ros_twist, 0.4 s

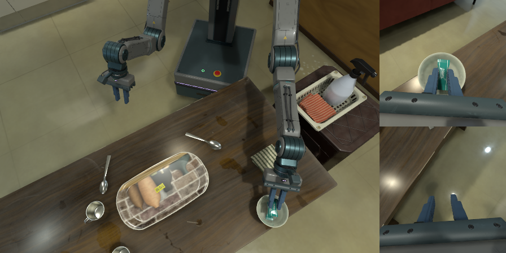R 685 -269 603, 34 -3 -94, -8 -100 0, 31. L 931 393 581, 74 6 -67, 9 -100 0, 17. Camera 1104 171 1418, -41 -15 -90, -28 96 -3

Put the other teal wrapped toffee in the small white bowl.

right_twist: {linear: {x: 0.000, y: 0.000, z: 0.000}, angular: {x: 0.00, y: 0.00, z: 0.00}}
right_gripper: {position: 0.031}
left_twist: {linear: {x: 0.004, y: 0.008, z: -0.068}, angular: {x: 0.00, y: -0.02, z: 0.00}}
left_gripper: {position: 0.032}
